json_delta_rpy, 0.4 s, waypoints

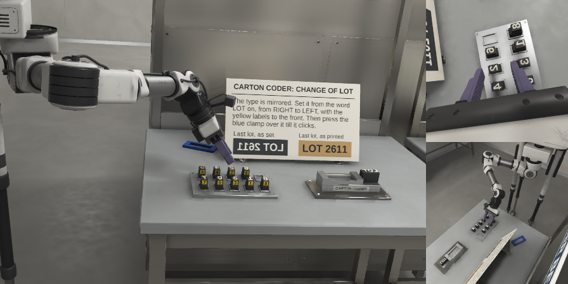R 734 -121 82, 56 -9 -82, -15 -99 1, 49. Base. Camera 357 -1301 571, 26 90 -34, 97 -25 7

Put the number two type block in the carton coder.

{"arm": {"position": {"x": 9.5, "y": 8.7, "z": -37.9}, "rotation": {"roll": -0.1, "pitch": -0.7, "yaw": -0.2}, "grip": 0.31}}
